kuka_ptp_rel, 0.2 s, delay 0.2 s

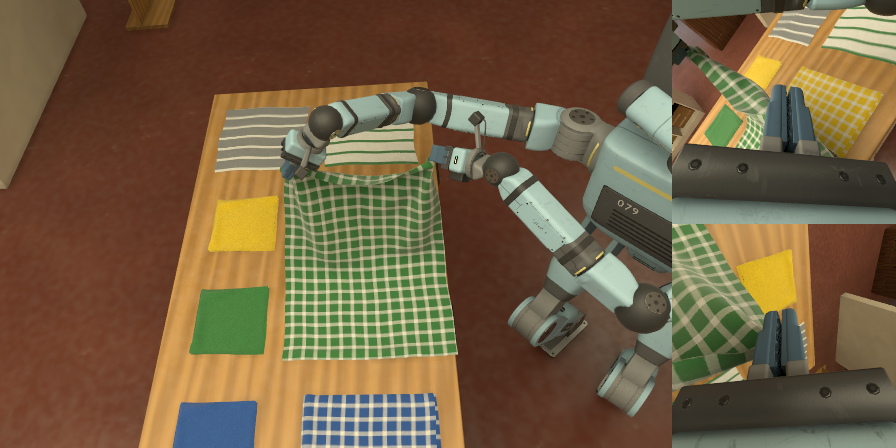R joints 100 60 -67 69 57 -92 132, 700 -676 379, 49 -37 -79, 57 -54 62, 2. L joints 96 -23 -69 71 73 -38 154, 430 -439 387, 9 -95 -30, -76 13 -64, 2. Torso joints 248. Camera 1197 166 1433, -35 -49 -80, -72 69 -10

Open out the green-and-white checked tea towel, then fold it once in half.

R: PTP_REL {A1 0.06, A2 -0.10, A3 -0.11, A4 -0.17, A5 0.02, A6 0.07, A7 -0.03}
R: GRIP(3.1)
L: PTP_REL {A1 -0.08, A2 -0.07, A3 0.10, A4 -0.08, A5 -0.03, A6 -0.09, A7 -0.10}
L: GRIP(2.9)
SET_torso({t1 -19.8})
